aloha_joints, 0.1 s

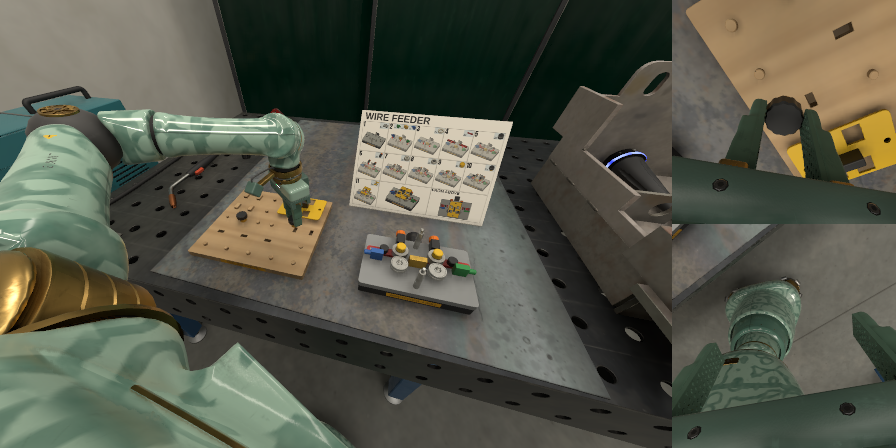R joints 135 50 -89 124 -98 126 -147, 335 -195 333, 0 0 -100, 0 -100 0, 110. L joints 113 73 -111 112 121 -99 50, 433 381 108, 0 1 -100, 32 95 1, 30. Torso joints 308. Base. Head 35 44. Camera 145 47 497, 59 41 -70, 57 -82 0
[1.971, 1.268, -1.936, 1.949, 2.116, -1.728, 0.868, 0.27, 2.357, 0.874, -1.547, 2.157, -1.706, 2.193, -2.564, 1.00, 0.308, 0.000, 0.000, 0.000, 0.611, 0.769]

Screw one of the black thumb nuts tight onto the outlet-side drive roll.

[1.976, 1.125, -1.940, 1.963, 2.130, -1.688, 1.190, 0.19, 2.357, 0.876, -1.547, 2.157, -1.706, 2.192, -2.565, 1.00, 0.308, 0.000, 0.000, 0.000, 0.610, 0.769]
